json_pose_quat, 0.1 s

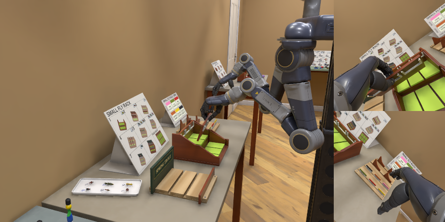R 422 -320 218, 0 0 -100, 96 27 0, 96, tips 15 -12 123, 21 106 124, 4 106 125, -13 107 122, -28 104 102. L 414 111 202, 35 -1 -94, -94 -2 -35, 3, tips 15 -36 124, 23 -54 125, 6 -54 125, -10 -42 56, -22 -42 51. Base. Camera 112 1344 576, 37 -89 -26, -93 -38 0
{"right": {"position": [0.422, -0.320, 0.218], "rotation": [0.002, 0.605, 0.796, -0.001], "gripper": 0.096, "thumb": [0.015, -0.012, 0.123], "index": [0.021, 0.106, 0.124], "middle": [0.004, 0.106, 0.125], "ring": [-0.013, 0.107, 0.122], "little": [-0.028, 0.104, 0.102]}, "left": {"position": [0.414, 0.111, 0.202], "rotation": [0.118, -0.702, 0.690, -0.130], "gripper": 0.003, "thumb": [0.015, -0.036, 0.124], "index": [0.023, -0.054, 0.125], "middle": [0.006, -0.054, 0.125], "ring": [-0.010, -0.042, 0.056], "little": [-0.022, -0.042, 0.051]}, "base": [0.000, 0.000, 0.000]}

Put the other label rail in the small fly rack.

{"left": {"position": [0.417, 0.071, 0.194], "rotation": [0.131, -0.699, 0.687, -0.149], "gripper": 0.000, "thumb": [0.017, -0.056, 0.117], "index": [0.022, -0.046, 0.122], "middle": [0.006, -0.044, 0.120]}}
